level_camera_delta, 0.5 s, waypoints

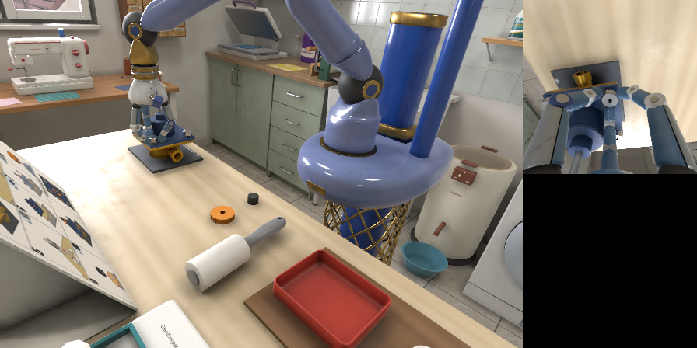R -261 322 760, 0 100 0, -100 0 -2, 25, tips 0 -21 146, 17 10 146, -18 10 146. Base. Camera 410, 3 48 88, 100 -6 0

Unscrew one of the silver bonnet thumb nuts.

R500500500500482500480t500509497i488494495m511494495 B500500500
